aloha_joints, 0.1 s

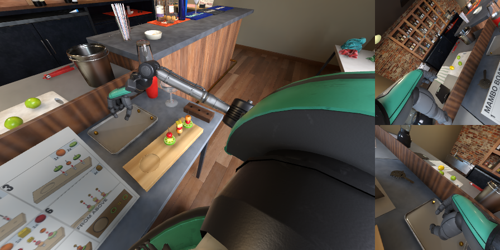R joints 41 41 -32 99 72 -67 -4, 526 -131 135, -5 26 -96, 77 62 13, 15, tips 15 26 124, 15 68 126, 7 44 74, -10 41 66, -22 39 60. L joints 84 121 -39 123 115 -67 -7, 320 422 454, 35 10 -93, -91 28 -31, 96, tips 15 12 123, 21 -106 124, 4 -106 125, -13 -107 122, -28 -104 102. Torso joints 332. Base. Head -43 46. Camera 79 -55 508, 48 -47 -74, -68 -73 3
[1.459, 2.116, -0.677, 2.140, 2.006, -1.163, -0.120, 1.00, 0.015, 0.012, 0.123, 0.021, -0.106, 0.124, 0.004, -0.106, 0.125, -0.013, -0.107, 0.122, -0.028, -0.104, 0.102, 0.717, 0.723, -0.557, 1.725, 1.261, -1.172, -0.069, 0.16, 0.015, 0.026, 0.124, 0.015, 0.068, 0.126, 0.007, 0.044, 0.074, -0.010, 0.041, 0.066, -0.022, 0.039, 0.060, 0.332, 0.000, 0.000, 0.000, -0.746, 0.798]

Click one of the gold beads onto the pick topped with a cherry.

[1.460, 2.116, -0.678, 2.140, 2.007, -1.163, -0.121, 1.00, 0.015, 0.012, 0.123, 0.021, -0.106, 0.124, 0.004, -0.106, 0.125, -0.013, -0.107, 0.122, -0.028, -0.104, 0.102, 0.782, 0.579, -0.633, 1.593, 1.100, -1.125, 0.097, 0.16, 0.015, 0.026, 0.124, 0.015, 0.068, 0.126, 0.007, 0.044, 0.074, -0.010, 0.040, 0.066, -0.021, 0.039, 0.060, 0.332, 0.000, 0.000, 0.000, -0.746, 0.798]
